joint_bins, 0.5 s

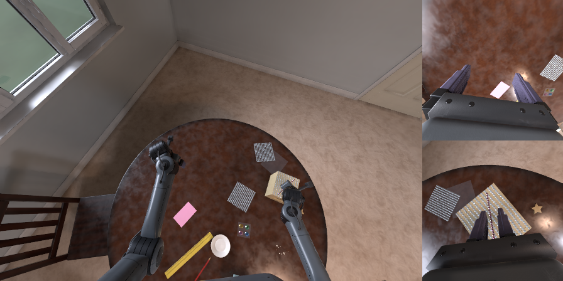R joints -27 12 2 96 27 -50 -140, 295 -457 164, 28 -45 -84, -85 -52 0, 24. L joints 7 -5 -12 86 37 -92 132, 468 166 252, 3 -8 -100, -40 -91 6, 94. Torso joints 785. Base. Camera 219 -6 1065, 40 -4 -91, -10 -100 0

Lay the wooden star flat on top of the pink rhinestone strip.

78 125 171 153 79 146 155 126 128 128 128 128 128 128 128 255 128 128 128 128
